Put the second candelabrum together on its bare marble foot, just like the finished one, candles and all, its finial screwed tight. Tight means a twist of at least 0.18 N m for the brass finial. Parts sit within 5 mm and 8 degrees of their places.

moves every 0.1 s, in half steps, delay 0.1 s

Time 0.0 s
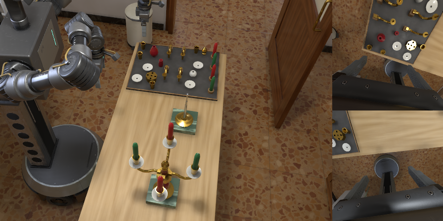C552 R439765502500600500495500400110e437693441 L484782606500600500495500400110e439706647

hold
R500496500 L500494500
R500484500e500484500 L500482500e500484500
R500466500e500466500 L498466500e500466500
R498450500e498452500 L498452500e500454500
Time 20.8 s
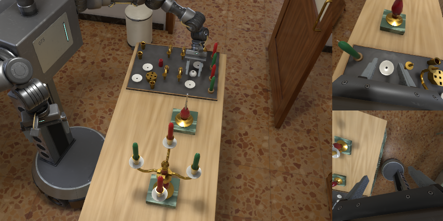C552 R409741410500600500406500467110e353667383 L548820562488577438402500519054e496735611

L510532569
L506534540502498500500
L502524514
hold
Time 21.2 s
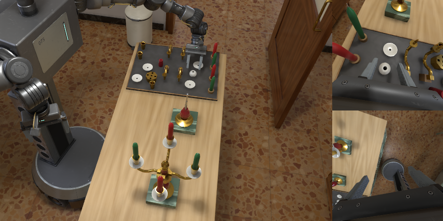C552 R409741410500600500406500467110e353667383 L550826577490578439401500515054e495740611

L500500500
hold
hold
L500526498
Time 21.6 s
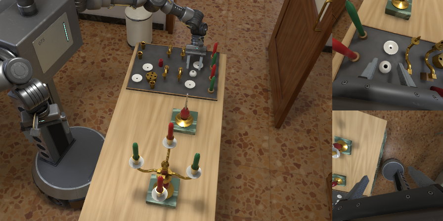C552 R409741410500600500406500467110e353667383 L550827578491579439401500515054e495740611

L501550496
L501556496
L502542500
L500528500
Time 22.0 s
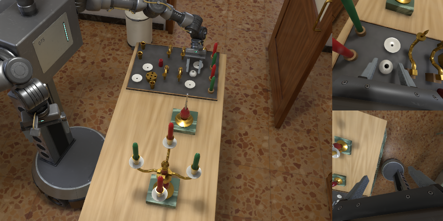C552 R409741410500600500406500467110e353667383 L551834577490579439401500515054e495747605

L500516500
hold
hold
L500500500
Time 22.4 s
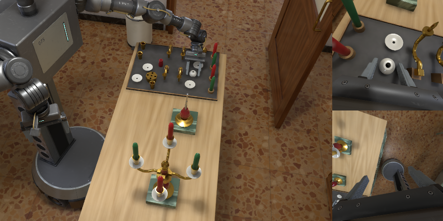C552 R409741410500600500406500467110e353667383 L551838577490579439401500515054e495752602

L500500500500498500474
hold
hold
hold
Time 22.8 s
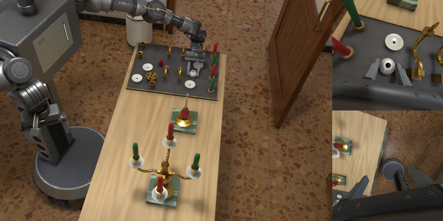C552 R409741410500600500406500467110e353667383 L551838577491579439401500515039e495752602

hold
hold
L500486500
L502462498
L498444488
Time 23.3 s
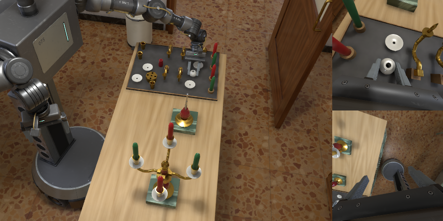C552 R409741410500600500406500467110e353667383 L551835577491579439401500514038e495748605

L493436469
L491448465500502500500
L495472479
hold
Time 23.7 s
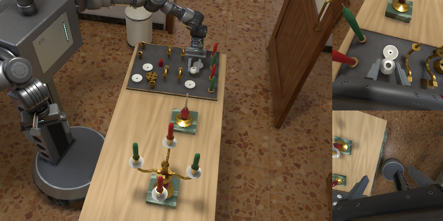C552 R409741410500600500406500467110e353667383 L550826572491579439401500515038e496739611

hold
L500500500
L497496496
L492478473
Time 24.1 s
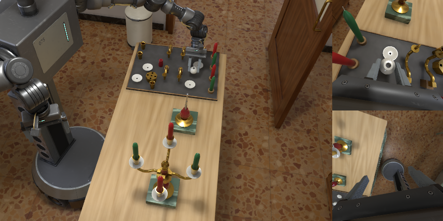C552 R409741410500600500406500467110e353667383 L550826572491579439401500515038e496739611

L488460447
L485440425
L482432414
L481430408
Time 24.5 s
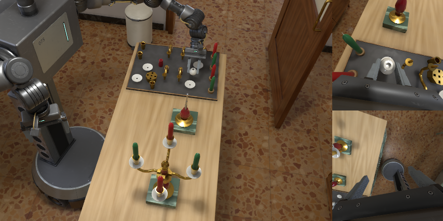C552 R409741410500600500406500467110e353667383 L547815558491579439401500515038e495733615

L481432408e505466495
L483432408
L483430408
L483430408
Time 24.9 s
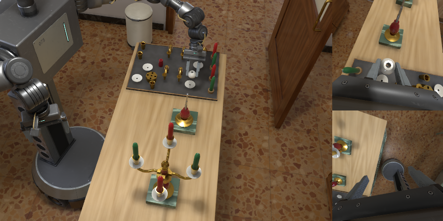C552 R409741410500600500406500467110e352667384 L544804542491579439401500515038e496728614

L483430409
L483432409
L483434408
L483438408
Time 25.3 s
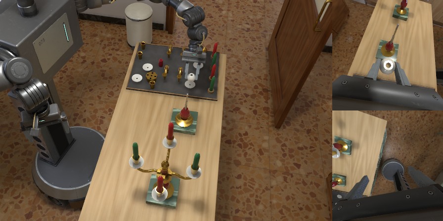C552 R409741410500600500406500467110e352667384 L541790523491579439401500515038e499723607

L483436408
L481440410e512466442
L482450414
L484476434
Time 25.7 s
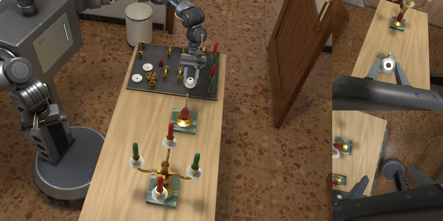C552 R409741410500600500406500467110e353667383 L536776503491579439401500515038e502716592

L489498453
L497508476
L499504492498500500500
hold
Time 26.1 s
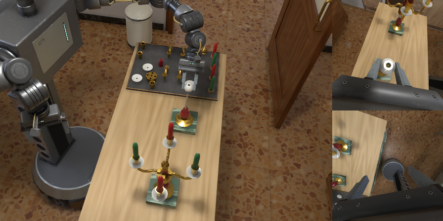C552 R409741410500600500406500467110e353667383 L535777496491579439401500515038e502716588

hold
hold
hold
L500516500
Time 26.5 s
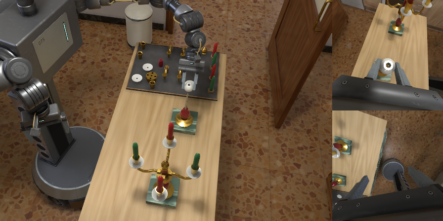C552 R409741410500600500406500467110e353667383 L535776496491578439401500515038e502716588

L500530500
L498534500
L498528500
L498524500
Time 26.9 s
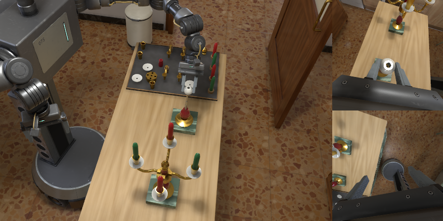C552 R409741410500600500406500467110e353667383 L535782496491578439401500515038e503719588

L498528500
L498538500
L498548500
L500550500
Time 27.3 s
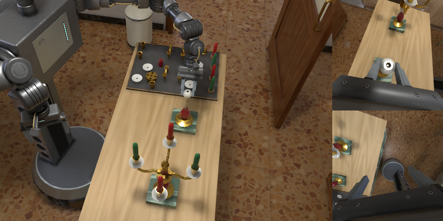C552 R409741410500600500406500467110e353667383 L535788496491578439401500515038e502723587

L500542500
L500530502
L498518500
hold
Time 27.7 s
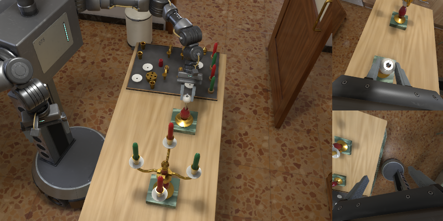C552 R409741410500600500406500467110e353667383 L535796496491578439401500515038e502728587

L498504500
hold
hold
hold
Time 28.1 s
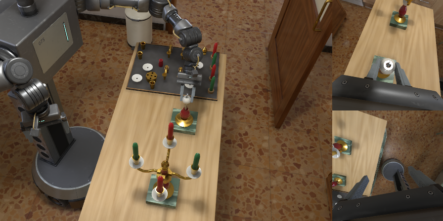C552 R409741410500600500406500467110e353667383 L535797496491578438401500515038e502729586

L500520500
L500540500
L500554500
L500552502
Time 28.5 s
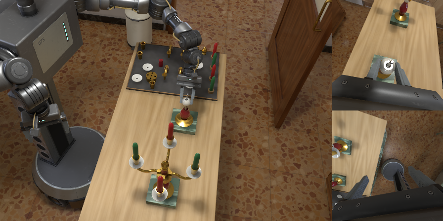C552 R409741410500600500406500467110e353667383 L535804496491578439401500515038e502733585

L500542502
L500528500e499508494
L498512500
hold
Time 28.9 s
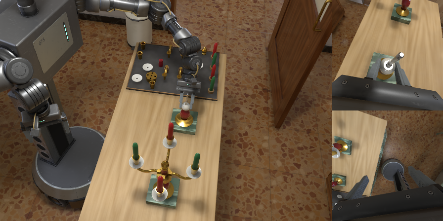C552 R409741410500600500406500467110e353667383 L535810496491578439401500515038e501736584

hold
L500500502500500500516
hold
hold
hold
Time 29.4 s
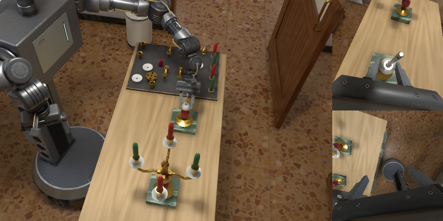C552 R409741410500600500406500467110e353667383 L535810496491578438401500515054e501735584

L500496502
L502480514
L502464530
L492462556502498502500
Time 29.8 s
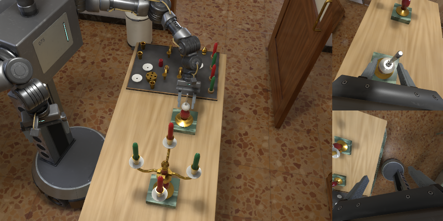C552 R409741409500600500406500467110e353667383 L535808498491578439401500515054e502733587

L475474576507494503522
L457492593513488506500
L443504599519480507500
L438512600523476509500
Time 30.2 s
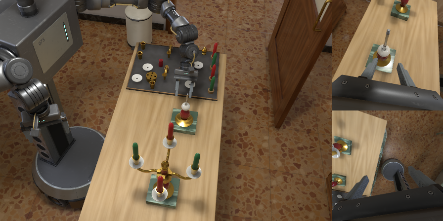C552 R409741410500600500406500467110e353667383 L529804514493582443400497508064e499730605

L436512600523474509500
L436508600523474509500e474484572
L436504600523474507500e473476568
L436504600525474505500
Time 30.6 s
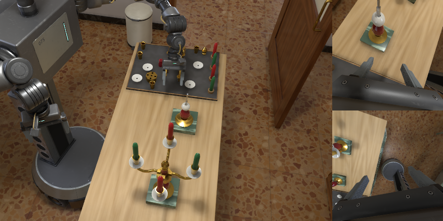C552 R409741410500600500406500467110e353667383 L518806531497589454401492491076e495729617

L433510598525472505500
L433512598523472505500
L436522600523472503500
L441540593523472503500
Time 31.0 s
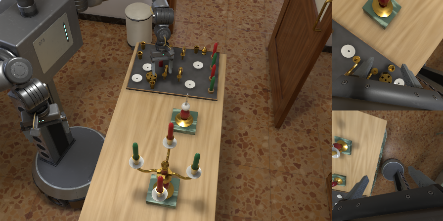C552 R409741410500600500406500467110e352667384 L505807551502595469405493471076e489726630

L445558581520472501500
L462572560518476499500
L477576540514480500500
L491564520508488499500
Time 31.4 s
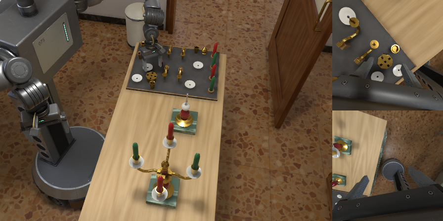C552 R409741410500600500406500467110e352667384 L494818568507598484412498453076e484730636

L497546508e501516494
L499522504
L500506502500500500500
hold
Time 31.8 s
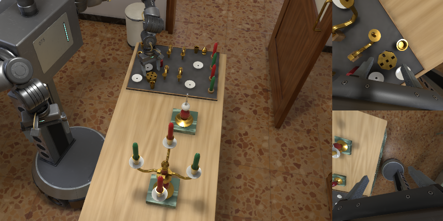C552 R409741410500600500406500467110e353667383 L493828571508599487415500448076e484734635

hold
hold
hold
L498526498
L498548498
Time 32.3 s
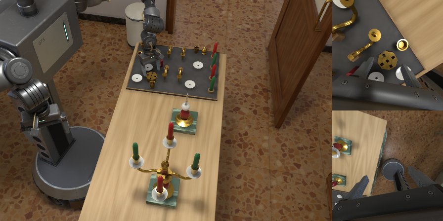C552 R409741410500600500406500467110e353667383 L493828571508599487415500448076e484735635

L500552498
L502538498500500500500
L500526500
L498516500
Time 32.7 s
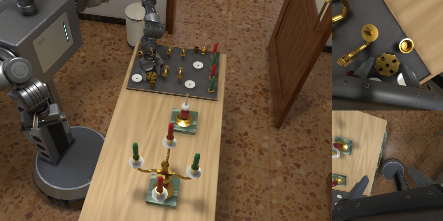C552 R409741410500600500406500467110e353667383 L493837570507599488414500448076e484739633

hold
hold
hold
L500500500500500500471
hold
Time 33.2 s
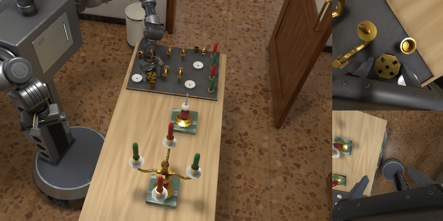C552 R409741410500600500406500467110e353667383 L493839570507599488415500448076e484740633

hold
hold
hold
hold
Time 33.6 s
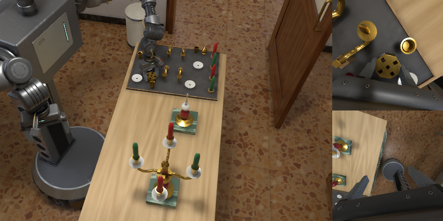C552 R409741410500600500406500467110e353667383 L493839570508599488415500448059e484740633

L500486500
L498464500
L502442498
L505430489
L506442487
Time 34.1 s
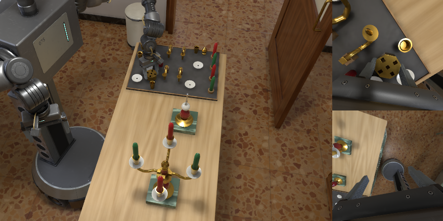C552 R409741410500600500406500467110e353667383 L493831570508599488415500448059e485735634

L505468491
hold
hold
hold
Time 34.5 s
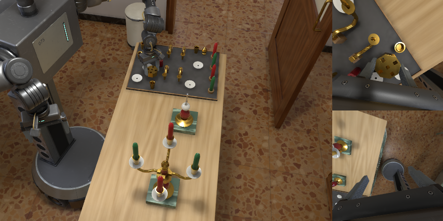C552 R409741410500600500406500467110e353667383 L494825568507599488415500448059e485734633

L508472487
L520446469500498500500e522468473
L529426449
L534422439
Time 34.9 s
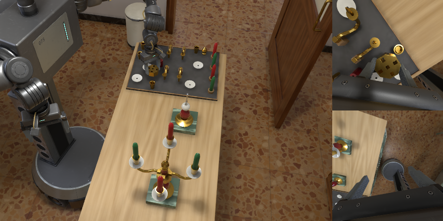C552 R409741410500600500406500467110e353667383 L495820566508599487415500448059e487731631

L536420428500498500500e539444434
Re500498500 L540426424e539428422
L542432423500498500500e533430419
L545434423500498500500e527432417
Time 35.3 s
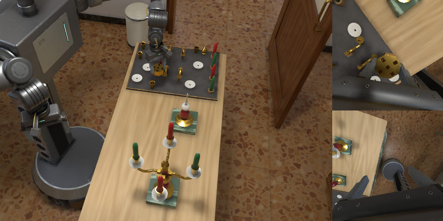C552 R409741410500600500406500467110e353667384 L503805552507599488415500447059e495720619

L546440423e521438418
L547444421500498498500e516448417
L547446419500498498500e510446418
L547444417500498498500e506444412
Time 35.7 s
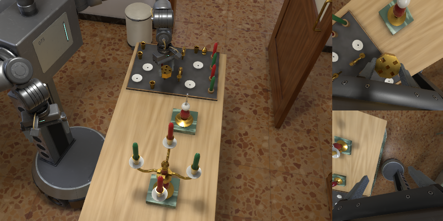C552 R409741410500600500406500467110e353667383 L512793536508599488416500445059e499707602

L551444416500498498500e501450411
L550450414e499466411
L551454416500498500500e497478408
L551454416500496500500e492480404
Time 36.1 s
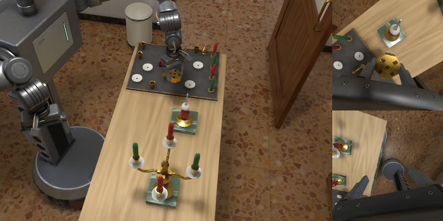C552 R409741410500600500406500467110e353667384 L522783520508599489417500444059e500698584

L549464418e488486401
L547476422e484492401
L536498440
L523512460
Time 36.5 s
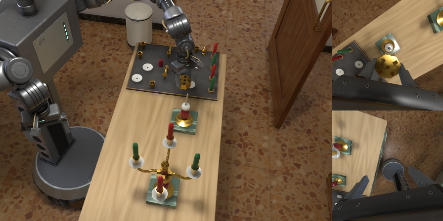C552 R409741410500600500406500467110e353667384 L532775503508599489418500443059e498695563

L510516482
hold
hold
hold
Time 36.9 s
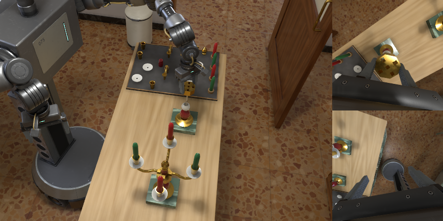C552 R409741409500600500406500467110e353667384 L535778497508599489418500443059e497697556

hold
hold
L500512498
L500524498
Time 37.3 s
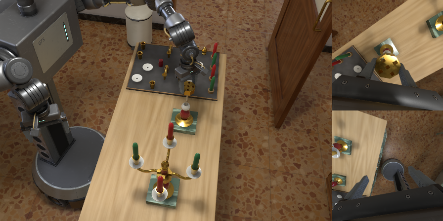C552 R409741410500600500406500467110e353667384 L535778497508599489418500443059e497697556

L500528498
L500522498
L500520500
L498518500
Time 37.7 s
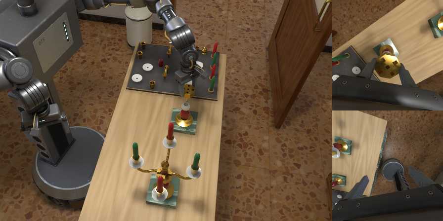C552 R409741410500600500406500467110e353667384 L535783497508599489418500443059e498701556

L498522502
L500526500
L502536500
L502542498
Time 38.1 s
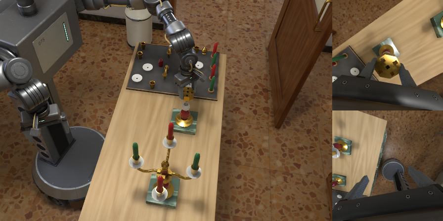C552 R409741410500600500406500467110e352667384 L535788497508599489418500443059e498704555

L500542498
L500532500
L498522500
L498514500
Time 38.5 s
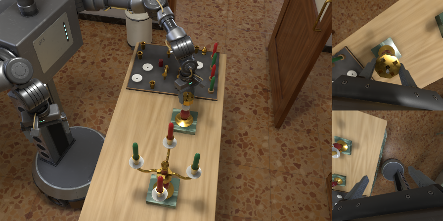C552 R409741410500600500406500467110e353667384 L535796497508599489418500443059e499710555

L498508498
hold
hold
L500498498498500500500
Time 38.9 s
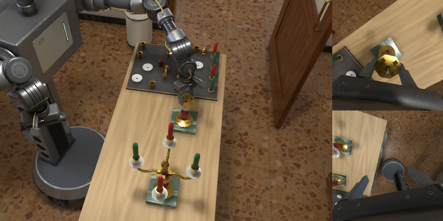C552 R409741410500600500406500467110e353667384 L535798497508599489418501443059e499711555

hold
hold
L500512498
L499524496
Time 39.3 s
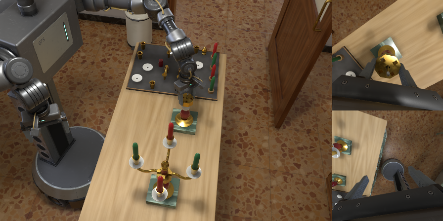C552 R409741410500600500406500467110e353667384 L535798497508599488418500443059e499711555

L499528496
L500518498
L500510498
hold
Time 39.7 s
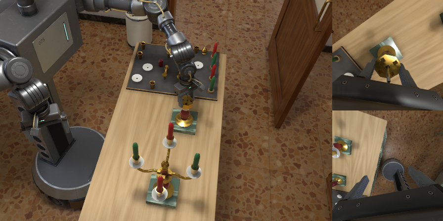C552 R409741410500600500406500467110e353667384 L535803497508599488418500443059e499714555

hold
L500504498500500500517
hold
hold
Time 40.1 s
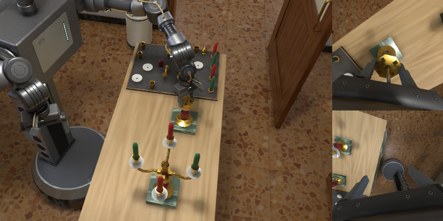C552 R409741410500600500406500467110e352667383 L535803497508599488418500443059e499714554

hold
L500500500
hold
L500484500e497482496
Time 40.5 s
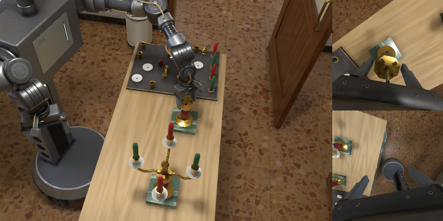C552 R409741409500600500406500467110e352667383 L535803496508599488418500443076e499715554

L500464500
L498450514500502500500
L496450541502504500500
L499466575504510501460
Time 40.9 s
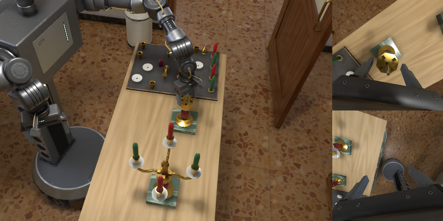C552 R409741409500600500406500467110e352667384 L535796498508599488418500443076e499710556

L500486601506520501460
L501504617508526501460
L499514617508530501460
L496520612508530501471e502492583
